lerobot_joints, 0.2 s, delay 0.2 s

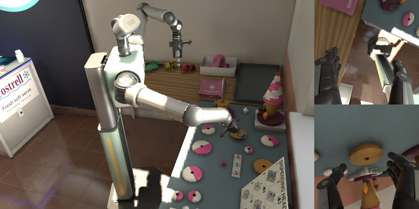R joints 81 32 -114 83 -22 -9 18, 678 -73 829, 45 43 -78, -53 84 15, 101, tips 0 -60 145, 23 58 147, 0 58 147, -23 59 146. L joints 168 60 -139 136 -84 39 -118, 347 321 1158, 0 0 -100, 0 -100 0, 126, tips 0 76 145, 23 -74 147, 0 -74 147, -23 -74 147. Torso joints 757. Base. Camera 308 -1325 1902, -7 83 -55, 100 2 -10
{"right_j1.pos": 81.1, "right_j2.pos": 31.9, "right_j3.pos": -113.8, "right_j4.pos": 83.3, "right_j5.pos": -22.1, "right_j6.pos": -8.9, "right_j7.pos": 17.8, "right_grip.pos": 80, "right_thumb_x.pos": 0.0, "right_thumb_y.pos": -60.2, "right_thumb_z.pos": 145.3, "right_index_x.pos": 23.0, "right_index_y.pos": 58.3, "right_index_z.pos": 146.6, "right_middle_x.pos": 0.0, "right_middle_y.pos": 58.1, "right_middle_z.pos": 147.1, "right_ring_x.pos": -23.0, "right_ring_y.pos": 58.5, "right_ring_z.pos": 146.4, "left_j1.pos": 168.0, "left_j2.pos": 59.6, "left_j3.pos": -139.1, "left_j4.pos": 136.2, "left_j5.pos": -83.9, "left_j6.pos": 38.9, "left_j7.pos": -117.5, "left_grip.pos": 100, "left_thumb_x.pos": 0.0, "left_thumb_y.pos": 75.7, "left_thumb_z.pos": 144.9, "left_index_x.pos": 23.0, "left_index_y.pos": -74.1, "left_index_z.pos": 146.5, "left_middle_x.pos": 0.0, "left_middle_y.pos": -74.1, "left_middle_z.pos": 146.5, "left_ring_x.pos": -23.0, "left_ring_y.pos": -74.1, "left_ring_z.pos": 146.5, "t1.pos": 757.1, "forward.pos": 0.0, "left.pos": 0.0, "turn_left.pos": 0.0}

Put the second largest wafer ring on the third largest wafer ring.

{"right_j1.pos": 78.3, "right_j2.pos": 28.0, "right_j3.pos": -113.6, "right_j4.pos": 77.2, "right_j5.pos": -20.6, "right_j6.pos": -7.6, "right_j7.pos": 16.7, "right_grip.pos": 80, "right_thumb_x.pos": 0.0, "right_thumb_y.pos": -60.3, "right_thumb_z.pos": 145.2, "right_index_x.pos": 23.0, "right_index_y.pos": 58.4, "right_index_z.pos": 146.7, "right_middle_x.pos": 0.0, "right_middle_y.pos": 58.5, "right_middle_z.pos": 147.0, "right_ring_x.pos": -23.0, "right_ring_y.pos": 58.2, "right_ring_z.pos": 146.5, "left_j1.pos": 168.1, "left_j2.pos": 59.7, "left_j3.pos": -139.1, "left_j4.pos": 136.2, "left_j5.pos": -83.9, "left_j6.pos": 39.0, "left_j7.pos": -117.5, "left_grip.pos": 100, "left_thumb_x.pos": 0.0, "left_thumb_y.pos": 75.8, "left_thumb_z.pos": 144.9, "left_index_x.pos": 23.0, "left_index_y.pos": -74.1, "left_index_z.pos": 146.5, "left_middle_x.pos": 0.0, "left_middle_y.pos": -74.1, "left_middle_z.pos": 146.5, "left_ring_x.pos": -23.0, "left_ring_y.pos": -74.1, "left_ring_z.pos": 146.5, "t1.pos": 757.2, "forward.pos": 0.1, "left.pos": -0.1, "turn_left.pos": 0.0}
